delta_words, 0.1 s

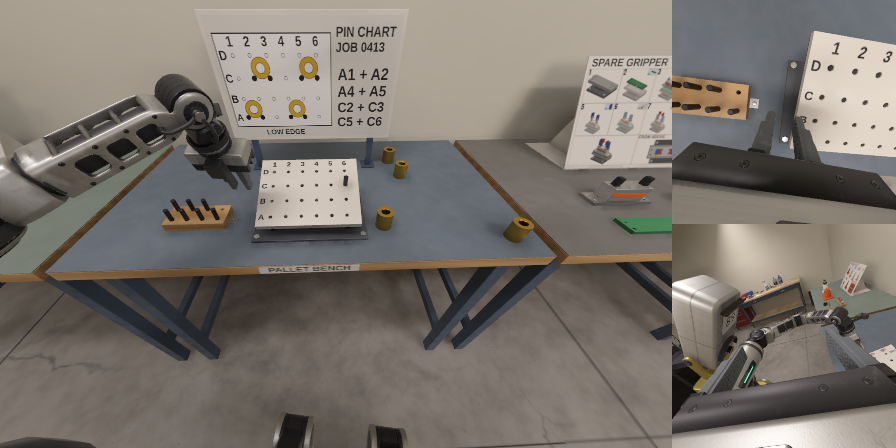R 141 -86 244, -97 16 -21, -18 15 97, 110. L -224 299 446, 2 93 36, 100 1 -6, 25. Base. Head 6 44. Camera 434, 0 70 72, 100 0 0

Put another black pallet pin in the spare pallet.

R right 0 L left 52 down 14 near 2 tipnear 1 B500500500 E501499
